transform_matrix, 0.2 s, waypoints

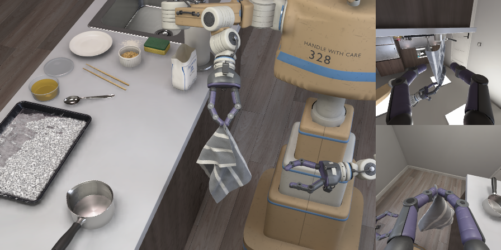R 519 -271 1228, 85 23 -47, 26 -97 0, 0, tips 0 -11 148, 0 4 148. L 440 -68 971, 41 -91 0, 91 41 0, 49, tips 0 33 146, 0 -33 147. Camera 1513 -12 2239, -66 -24 -71, -32 95 -2
right matrix: 0.451 0.259 0.854 0.519 0.120 -0.966 0.230 -0.271 0.884 -0.001 -0.467 1.228; gripper: 0.000; thumb: 0.000 -0.011 0.148; index: 0.000 0.004 0.148
left matrix: -0.001 0.914 0.407 0.440 0.004 0.407 -0.914 -0.068 -1.000 0.001 -0.004 0.971; gripper: 0.049; thumb: 0.000 0.033 0.146; index: 0.000 -0.033 0.147

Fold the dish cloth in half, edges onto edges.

right matrix: 0.451 0.260 0.854 0.519 0.121 -0.966 0.230 -0.271 0.884 -0.001 -0.467 1.228; thumb: 0.000 0.011 0.137; index: 0.000 -0.022 0.132
left gripper: 0.050
